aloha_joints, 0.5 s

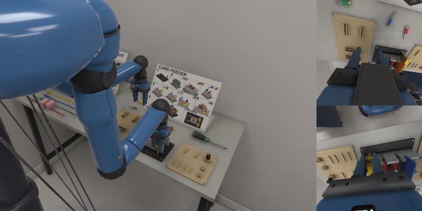R joints 2 -1 108 0 -107 -1, 426 -225 87, 0 0 -100, 0 100 0, 21. L joints -24 36 70 0 -106 24, 592 -10 172, 0 0 -100, 0 -100 0, 50. Torso joints 802. Base. Camera -264 -582 855, 73 39 -57, 50 -86 5
[-0.415, 0.631, 1.214, 0.002, -1.847, 0.412, 0.53, 0.028, -0.014, 1.883, 0.003, -1.869, -0.025, 0.22, 0.802, 0.000, 0.000, 0.000]

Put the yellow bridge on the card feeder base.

[-0.415, 0.631, 1.214, 0.002, -1.847, 0.412, 0.53, 0.027, -0.019, 1.878, 0.003, -1.858, -0.024, 0.00, 0.802, 0.000, 0.000, 0.000]
